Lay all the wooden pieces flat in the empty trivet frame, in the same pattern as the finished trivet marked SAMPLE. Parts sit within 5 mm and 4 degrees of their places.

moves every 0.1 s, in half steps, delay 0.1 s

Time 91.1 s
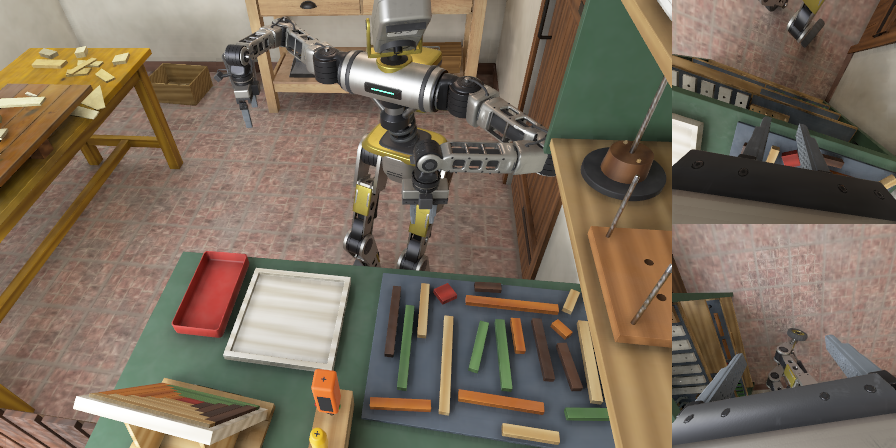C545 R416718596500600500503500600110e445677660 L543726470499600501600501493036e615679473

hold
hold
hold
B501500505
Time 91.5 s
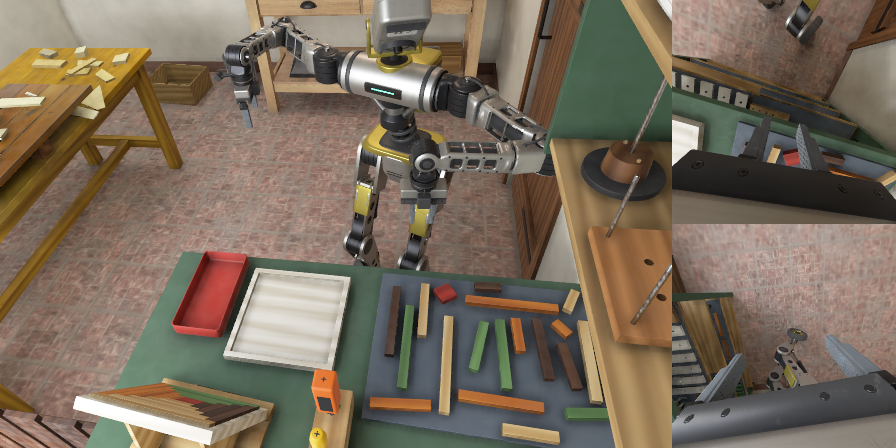C545 R416718596500600500503500600110e445677660 L542726470500600500600500492036e614678473

B505500518
B510500536
R499500496 L501502499 B515501550
B517501557
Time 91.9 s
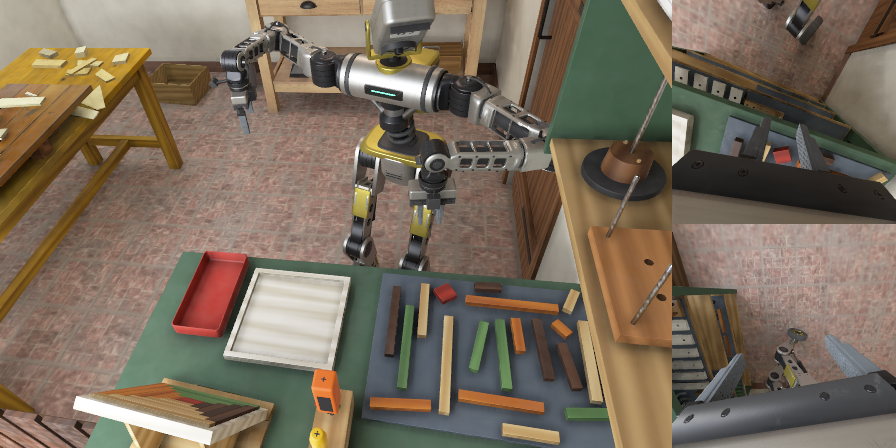C545 R413718580500600500493500600110e435677647 L551726468500600500600500502036e622678478

B516501556
B513500547
B509500531
B505500513
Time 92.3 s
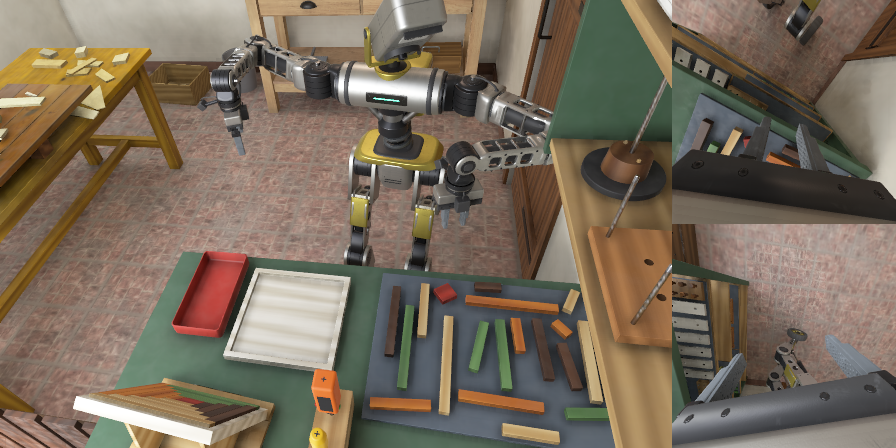C545 R411718556500600501479499598110e423677626 L564726465500600500599500516036e633678486

R500500503 L499500501 B509500501
B522500498
B538500499
B549500500
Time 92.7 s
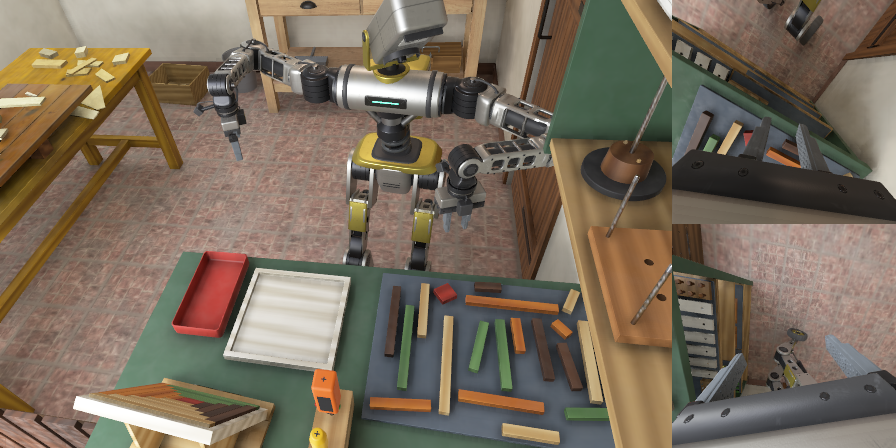C545 R408718548500600500479500598110e421677617 L562726457500600500599500516036e631679477

B553500500
B551500500
L500498500 B544500500
B531500500
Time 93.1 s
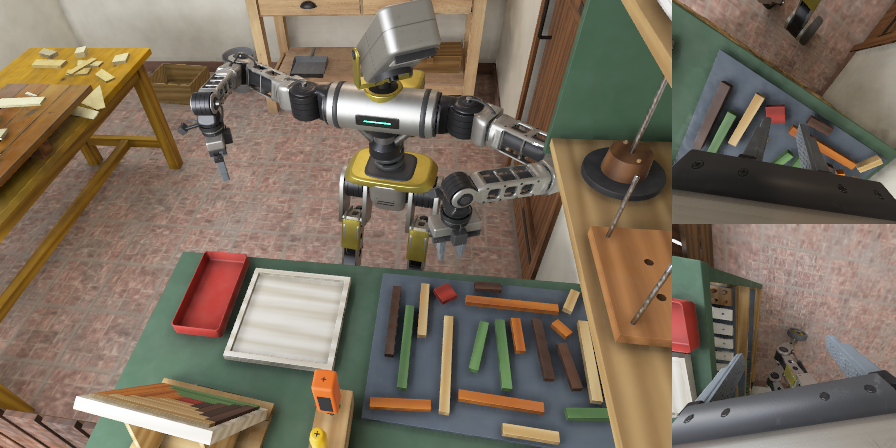C545 R401718526500600500479500598110e414677596 L555726435500600500599500516036e624679455

B514500500
B502500499
B499500497
B500500494
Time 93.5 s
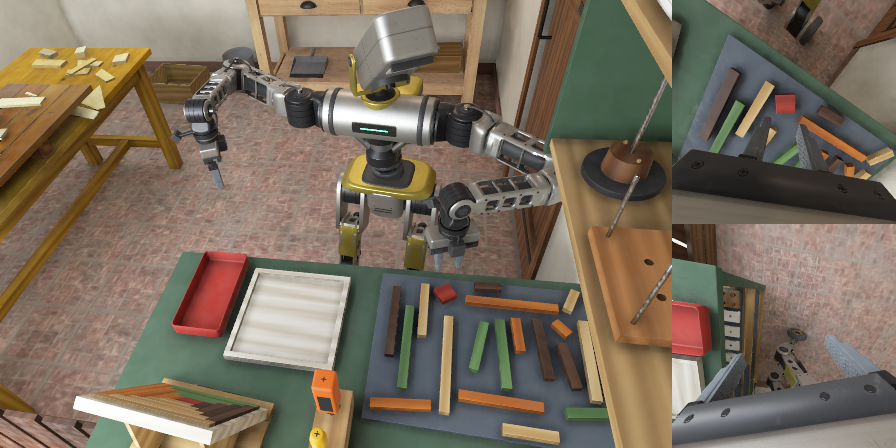C545 R401718524500600500479500598110e413677593 L553726432500600500599500516036e622678451

B501500492
B502500489
B503500487
R500500500 B504500486
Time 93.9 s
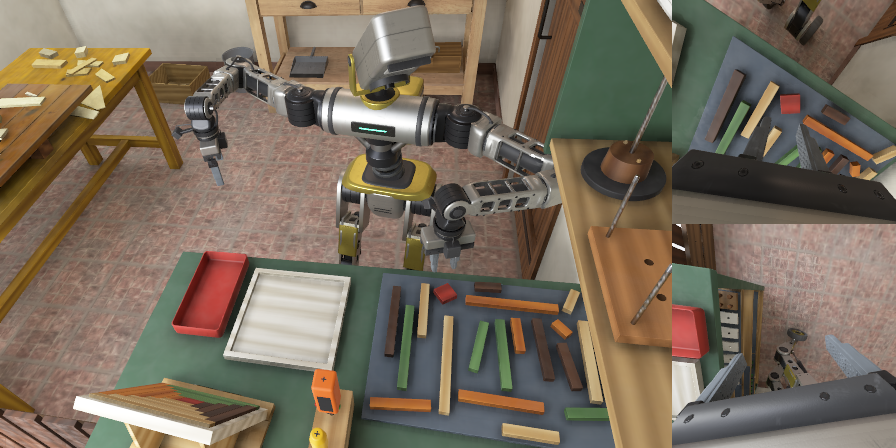C545 R400718527500600500482500598110e415677596 L549726430500600500599500513036e619678448

B504500485
B503500484
B503500484
B503500484
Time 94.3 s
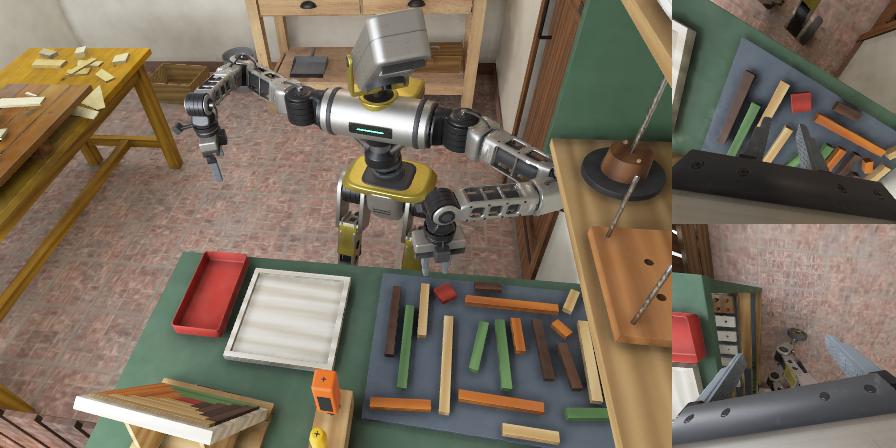C545 R399718531500600500487500599110e417677600 L544726428500600500600500508036e614678442

B503500485
B503500486
B503500487
B502500489
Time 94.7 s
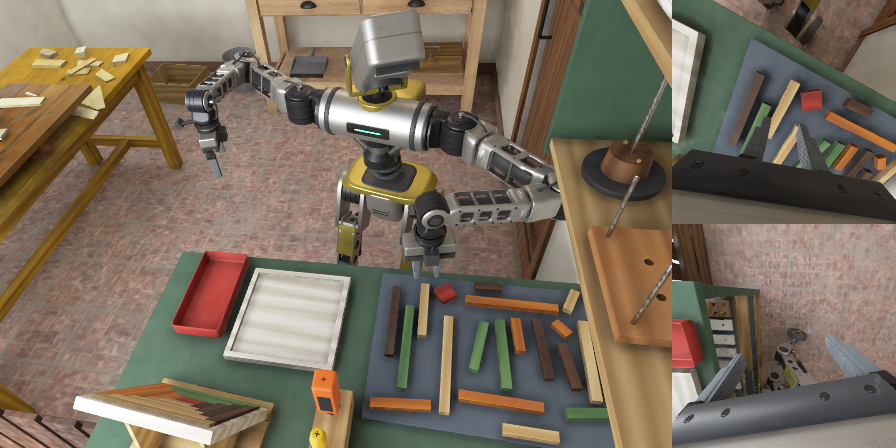C545 R399718536500600500492500600110e420677603 L538726425500600500600500503036e609678436

B502500491
B501500493
hold
hold
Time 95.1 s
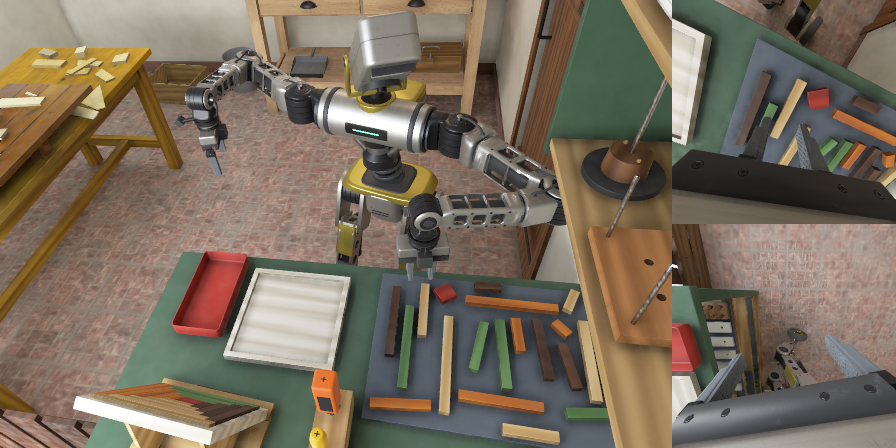C545 R398718538500600500494500600110e421677605 L536726425500600500600500501036e607678434

hold
hold
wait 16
B500500494
B500500480
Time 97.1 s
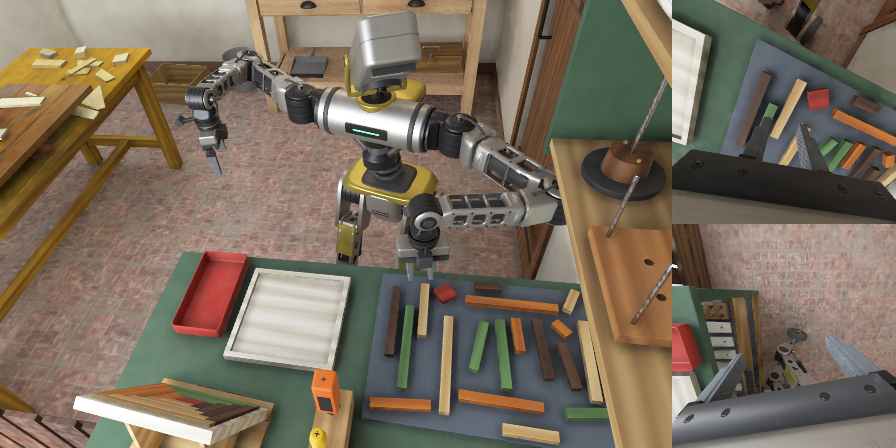C545 R399718538500600500494500600110e421677605 L536726425500600500600500501036e607678434

B500500463
R500500503 L497500500 B500500449
B500500440
B500500437
